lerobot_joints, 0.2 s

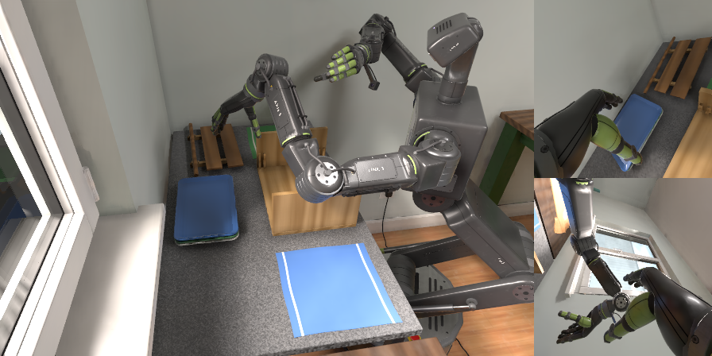R joints 124 32 -86 126 33 -23 30, 352 122 395, 76 60 -26, -49 78 39, 96, tips 15 -12 123, 21 106 124, 4 106 125, -13 107 122, -28 104 102. L joints 92 41 -54 89 64 -100 37, 563 238 256, 0 0 -100, -100 0 0, 96, tips 15 12 123, 21 -106 124, 4 -106 125, -13 -107 122, -28 -104 102. Torso joints 271. Base. Camera 173 1079 763, 28 -76 -59, -94 -34 -1
{"right_j1.pos": 123.5, "right_j2.pos": 32.5, "right_j3.pos": -86.0, "right_j4.pos": 126.4, "right_j5.pos": 33.1, "right_j6.pos": -23.2, "right_j7.pos": 29.9, "right_grip.pos": 100, "right_thumb_x.pos": 15.0, "right_thumb_y.pos": -12.0, "right_thumb_z.pos": 123.1, "right_index_x.pos": 21.1, "right_index_y.pos": 105.7, "right_index_z.pos": 124.2, "right_middle_x.pos": 4.0, "right_middle_y.pos": 106.2, "right_middle_z.pos": 125.3, "right_ring_x.pos": -12.5, "right_ring_y.pos": 106.8, "right_ring_z.pos": 121.6, "right_little_x.pos": -28.2, "right_little_y.pos": 104.4, "right_little_z.pos": 102.2, "left_j1.pos": 92.4, "left_j2.pos": 40.7, "left_j3.pos": -54.0, "left_j4.pos": 88.5, "left_j5.pos": 63.8, "left_j6.pos": -100.1, "left_j7.pos": 37.4, "left_grip.pos": 100, "left_thumb_x.pos": 15.0, "left_thumb_y.pos": 12.0, "left_thumb_z.pos": 123.1, "left_index_x.pos": 21.1, "left_index_y.pos": -105.6, "left_index_z.pos": 124.2, "left_middle_x.pos": 4.0, "left_middle_y.pos": -106.2, "left_middle_z.pos": 125.3, "left_ring_x.pos": -12.6, "left_ring_y.pos": -106.9, "left_ring_z.pos": 121.5, "left_little_x.pos": -28.2, "left_little_y.pos": -104.4, "left_little_z.pos": 102.2, "t1.pos": 270.9, "forward.pos": 0.0, "left.pos": 0.0, "turn_left.pos": 0.0}

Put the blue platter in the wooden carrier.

{"right_j1.pos": 126.9, "right_j2.pos": 30.4, "right_j3.pos": -87.4, "right_j4.pos": 127.2, "right_j5.pos": 46.0, "right_j6.pos": -35.1, "right_j7.pos": 45.9, "right_grip.pos": 100, "right_thumb_x.pos": 14.9, "right_thumb_y.pos": -11.9, "right_thumb_z.pos": 123.1, "right_index_x.pos": 21.1, "right_index_y.pos": 105.6, "right_index_z.pos": 124.3, "right_middle_x.pos": 3.9, "right_middle_y.pos": 106.2, "right_middle_z.pos": 125.3, "right_ring_x.pos": -12.6, "right_ring_y.pos": 106.7, "right_ring_z.pos": 121.6, "right_little_x.pos": -28.2, "right_little_y.pos": 104.3, "right_little_z.pos": 102.2, "left_j1.pos": 92.5, "left_j2.pos": 40.6, "left_j3.pos": -54.0, "left_j4.pos": 88.5, "left_j5.pos": 63.8, "left_j6.pos": -100.1, "left_j7.pos": 37.3, "left_grip.pos": 100, "left_thumb_x.pos": 15.0, "left_thumb_y.pos": 12.0, "left_thumb_z.pos": 123.1, "left_index_x.pos": 21.1, "left_index_y.pos": -105.6, "left_index_z.pos": 124.2, "left_middle_x.pos": 4.0, "left_middle_y.pos": -106.2, "left_middle_z.pos": 125.3, "left_ring_x.pos": -12.6, "left_ring_y.pos": -106.9, "left_ring_z.pos": 121.5, "left_little_x.pos": -28.2, "left_little_y.pos": -104.4, "left_little_z.pos": 102.2, "t1.pos": 270.3, "forward.pos": 0.0, "left.pos": 0.0, "turn_left.pos": 0.0}
